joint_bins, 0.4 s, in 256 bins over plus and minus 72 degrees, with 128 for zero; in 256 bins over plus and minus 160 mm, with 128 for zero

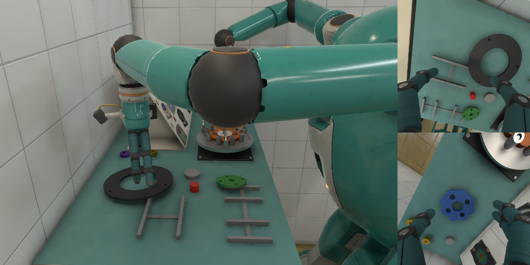R joints 83 97 -82 115 96 -70 -9, 394 -393 83, 0 2 -100, 72 70 1, 108, tips 0 -63 146, 12 61 147, -12 62 147. L joints 94 50 -71 85 -89 90 -14, 537 148 120, 0 0 -100, 37 -93 0, 120, tips 0 58 145, 12 -55 147, -12 -104 128. Torso joints 461. Base. Camera 325 733 452, 13 -91 -39, -99 -14 0

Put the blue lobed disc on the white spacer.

120 125 125 121 124 137 124 218 128 128 128 128 128 128 128 128 128 128 128 128 128 128 128 128 243 128 128 128 128 128 128 128 128 128 128 128 128 128
